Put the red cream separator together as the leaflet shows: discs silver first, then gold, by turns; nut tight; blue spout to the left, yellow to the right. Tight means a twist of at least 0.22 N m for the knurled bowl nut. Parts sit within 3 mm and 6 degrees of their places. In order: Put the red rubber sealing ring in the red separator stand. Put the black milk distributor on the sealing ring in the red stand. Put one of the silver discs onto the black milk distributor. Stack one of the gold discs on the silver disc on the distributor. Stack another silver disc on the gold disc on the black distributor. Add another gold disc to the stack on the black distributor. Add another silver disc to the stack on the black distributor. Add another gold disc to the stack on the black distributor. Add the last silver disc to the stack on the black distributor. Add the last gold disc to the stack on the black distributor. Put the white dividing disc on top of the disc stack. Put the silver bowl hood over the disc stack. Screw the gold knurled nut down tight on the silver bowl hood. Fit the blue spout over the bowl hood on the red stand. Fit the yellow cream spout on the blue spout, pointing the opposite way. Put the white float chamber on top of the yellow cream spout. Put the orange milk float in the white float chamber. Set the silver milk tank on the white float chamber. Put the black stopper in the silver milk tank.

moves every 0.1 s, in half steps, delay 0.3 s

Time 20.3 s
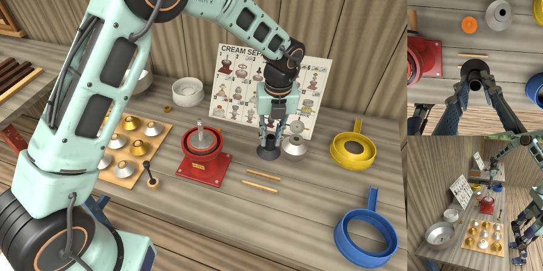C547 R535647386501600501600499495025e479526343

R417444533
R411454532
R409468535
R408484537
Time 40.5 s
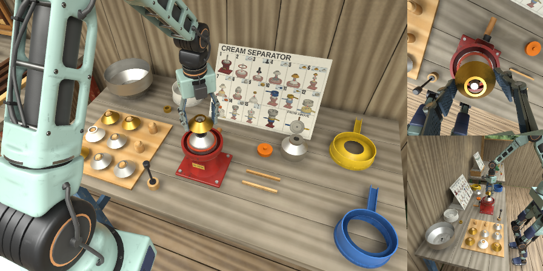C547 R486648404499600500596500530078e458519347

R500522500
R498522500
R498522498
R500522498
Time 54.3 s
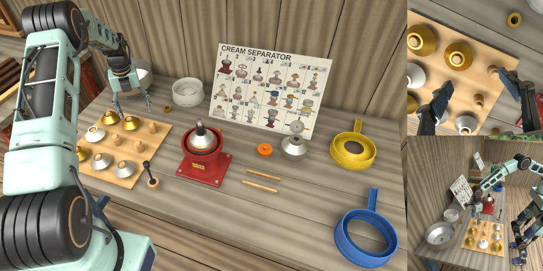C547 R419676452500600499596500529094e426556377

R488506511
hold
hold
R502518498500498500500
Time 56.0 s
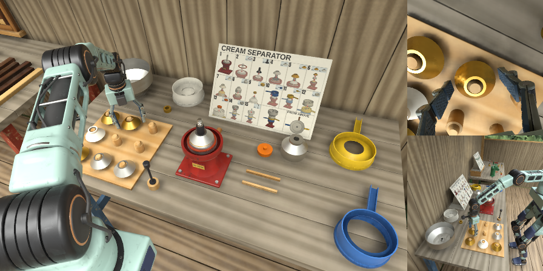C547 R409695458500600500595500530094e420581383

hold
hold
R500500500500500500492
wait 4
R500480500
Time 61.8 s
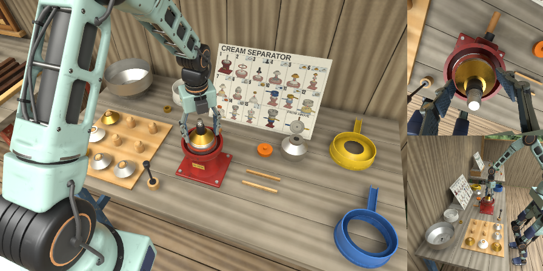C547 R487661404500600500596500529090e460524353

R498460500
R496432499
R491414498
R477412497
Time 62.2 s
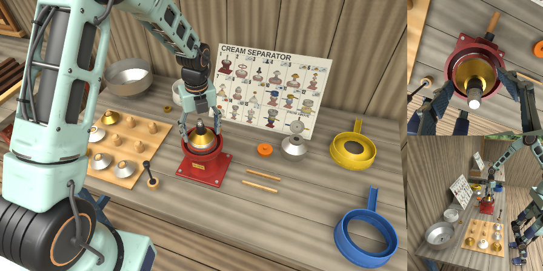C547 R486659404500600500596500529092e460523352

R456424496
R433458493
R420496489498500500505
R414528491
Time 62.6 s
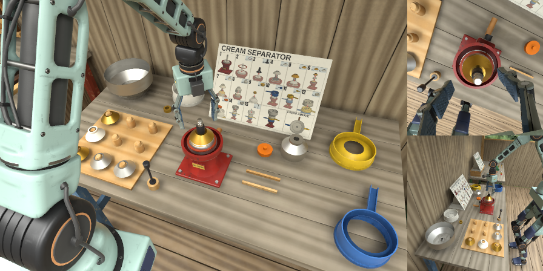C547 R485644404500600501596500529092e455515343

R412546491
R414556493500500500497
R421560495
R421564497
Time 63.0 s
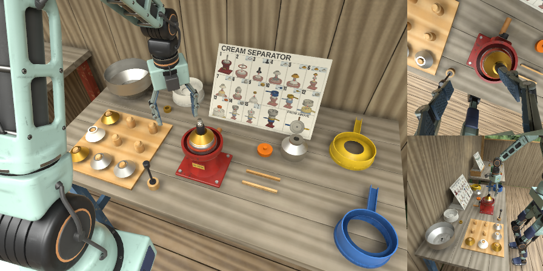C547 R467639402500600500596500529096e447511339

R422562501
R422560499
R423562493
R421566493
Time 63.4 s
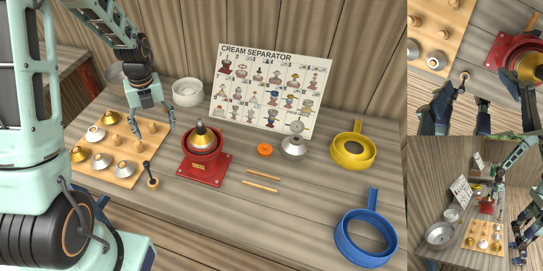C547 R449652401500600500596500529094e441515345

R421566495
R423562497
R429558495
R444544496
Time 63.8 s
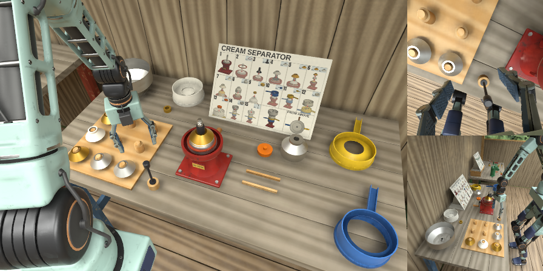C547 R432667400500600500596500529094e432522354

R461526499
R480512500
hold
hold
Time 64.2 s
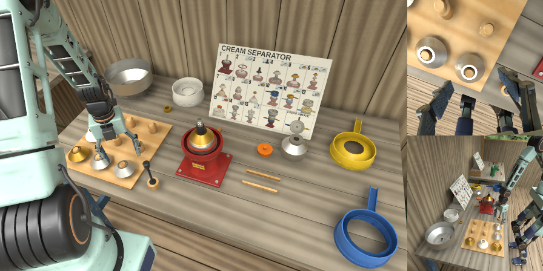C547 R417679399501600500596500529094e422530361

hold
R500518500
R502538502500498502500
R502552502
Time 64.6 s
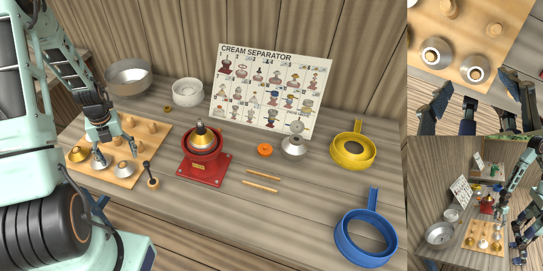C547 R414681399500600500596500529094e420531362

R502552500
R499542496
R499528496502500500500
R500516498
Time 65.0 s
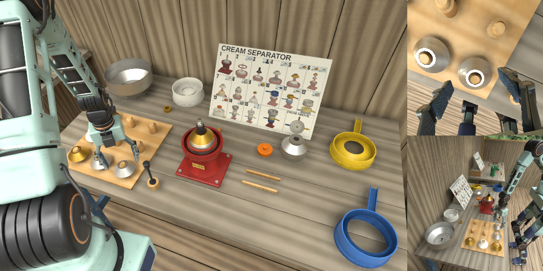C547 R414688399499600500595501530094e421537366

R502508500
hold
hold
R500500500500500500478
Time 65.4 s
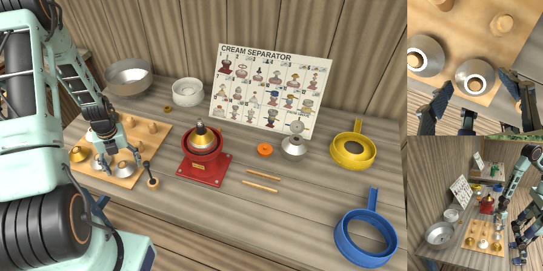C547 R414695399500600501595500530094e420542369

hold
hold
hold
hold
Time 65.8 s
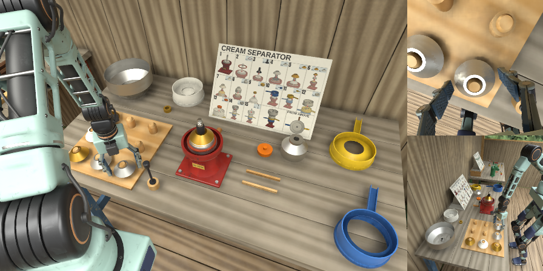C547 R415695399500600501595500530091e420542370

hold
R498480500500500500492
R498458500
R500438500
R506434501e502450463
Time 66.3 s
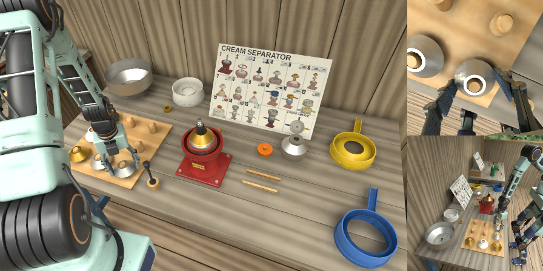C547 R415695399500600501595500530078e420542370

R517450502
R527466502
R548462506
R565450506
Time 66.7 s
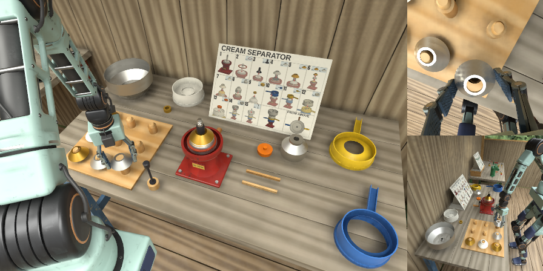C547 R415683399499600501595500530078e421533363

R575440504
R578434501
R578430501
R579426503
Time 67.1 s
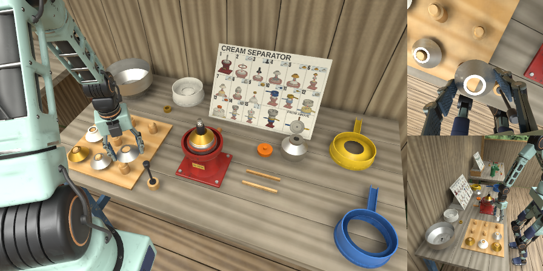C547 R425674400499600501595500530078e428526358

R579428503
R579432505
R582436510
R587440511
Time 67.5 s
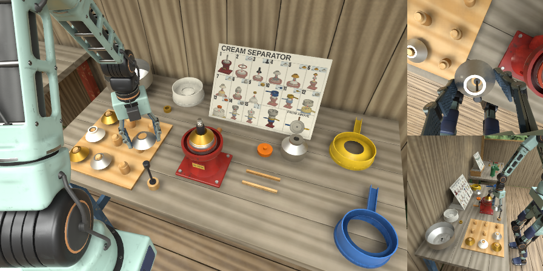C547 R442658400499600501595500530078e438517348

R589446511
R589456511
R592470510
R586492509
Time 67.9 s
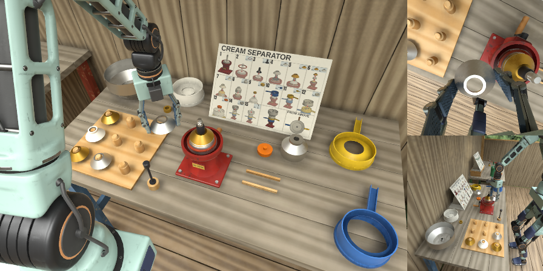C547 R461643402499600501595500530078e446512340

R567522507
R542544505
R519550502
R504540499
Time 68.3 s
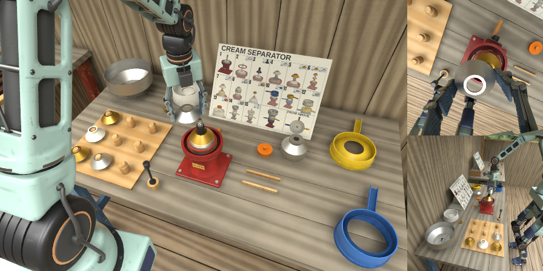C547 R480637404499600500595501530078e453513340

R498524498
R498506500500500500500
hold
hold
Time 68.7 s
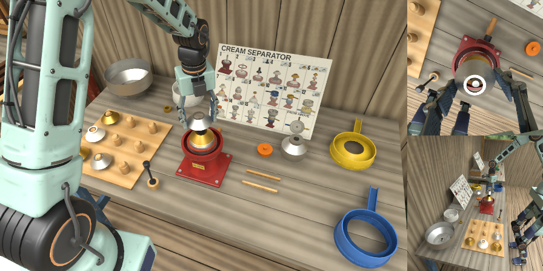C547 R486646404499600500595501530078e457518345

R503514497
R505528495
R503530497
R502526498
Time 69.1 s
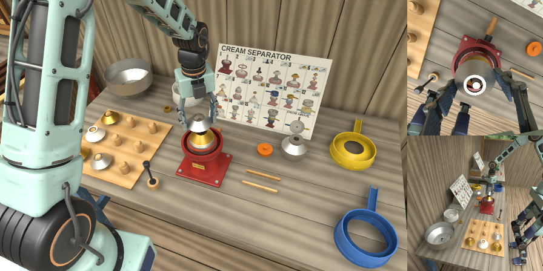C547 R486647405499600500595500530078e457518346

R502524498
R500524498
R500522500
R502520500
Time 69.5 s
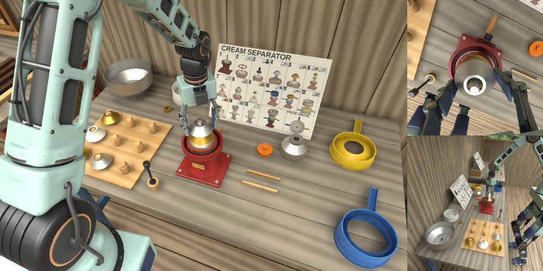C547 R487653404499600500595501530078e459520348

R502518498
R500512498
R500506498
R500502500
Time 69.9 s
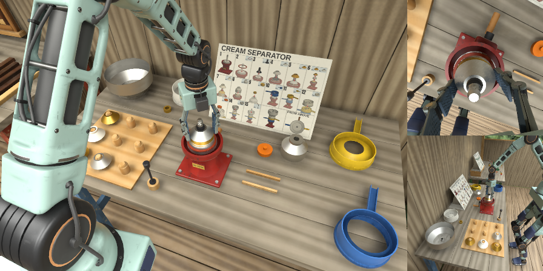C547 R487657404499600500595501530078e461523351

hold
hold
R500502500500500500514
R500502500500500500513
hold
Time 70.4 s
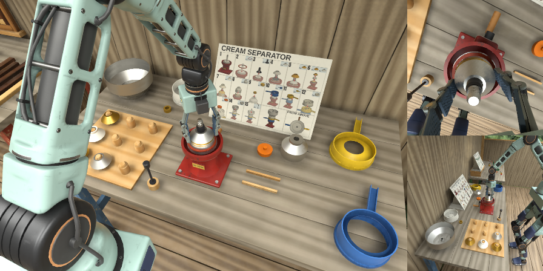C547 R487660403499600500595500530078e461523351

hold
R500492500
R500478502
R500456502
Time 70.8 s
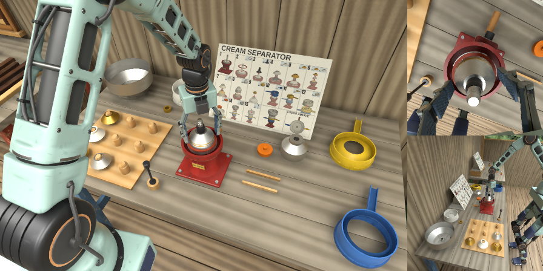C547 R487660403500600500595500530091e461524352

R500434502
R500422500
R500422500
R500436500
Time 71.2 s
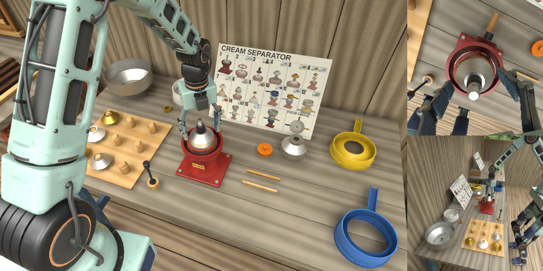C547 R487655404500600500595500530092e460521349

R498454500
R498474500
R500490500
hold
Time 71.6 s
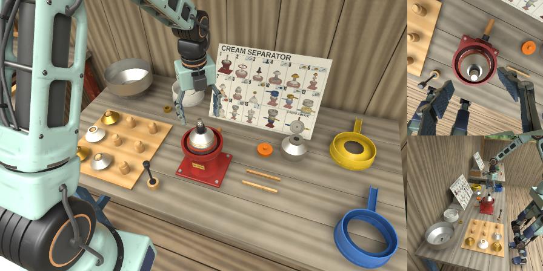C547 R487639404500600501595500530092e456514341

hold
B504501496
B515505486
B530511473
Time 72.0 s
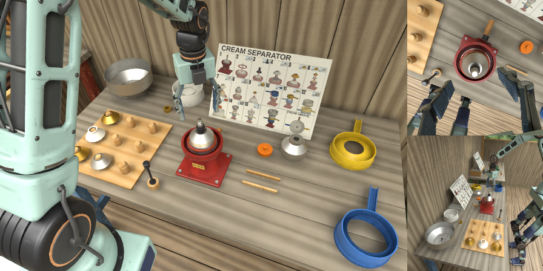C547 R487635404500600500595500530092e456513340

B542514463
R499502504 B546515460
B543514463
B531510473
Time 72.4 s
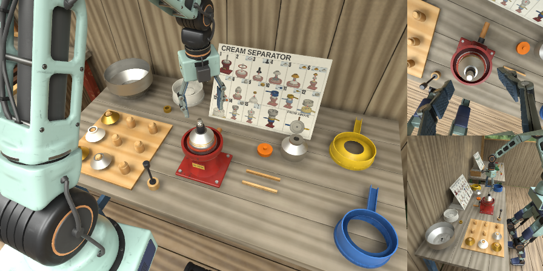C547 R491635408500600501597500526092e457513345

B515505486
hold
hold
hold
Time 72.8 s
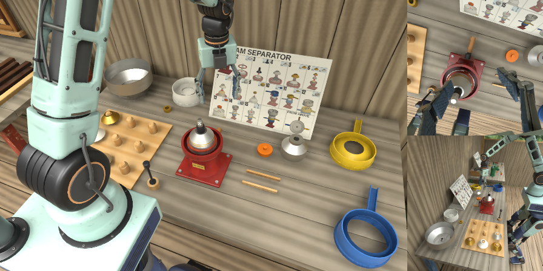C547 R502635421499600500599501515092e462513362

hold
hold
R481506507500500500505
R460516514500498500500
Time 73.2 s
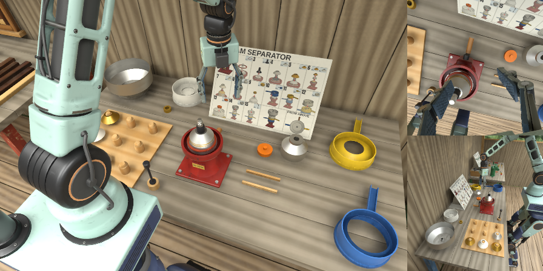C547 R503635420500600500599500515092e462513362

R436528523
R421536529500498500497
R412536533500496500500
R408532534500496500500
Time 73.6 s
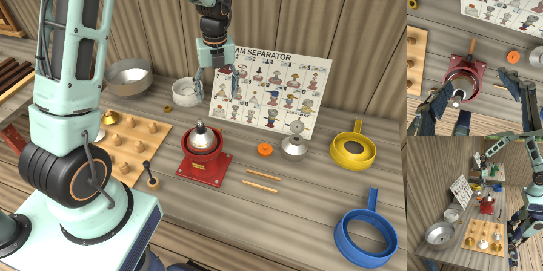C547 R499637422499600500599500515096e461513363

R409532536
R411534535500496500500
R413536537
R413536537500496500500
